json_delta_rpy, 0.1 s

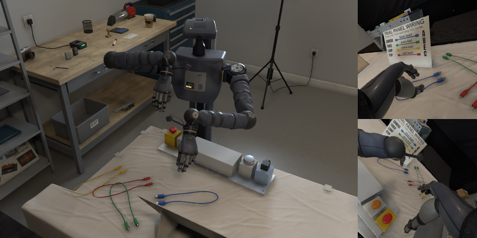R 435 -73 282, 0 0 -100, 100 0 0, 96, tips 15 -12 123, 21 106 124, 4 106 125, -13 107 122, -28 104 102. L 697 70 141, 24 -23 -94, -91 -40 -14, 29, tips 21 -39 124, 21 -83 125, 4 -83 125, -10 -40 68, -21 -38 63. Base. Camera 1715 355 1081, -80 -23 -55, -27 96 0

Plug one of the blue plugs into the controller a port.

{"left": {"position": {"x": 10.1, "y": -6.7, "z": -12.9}}}
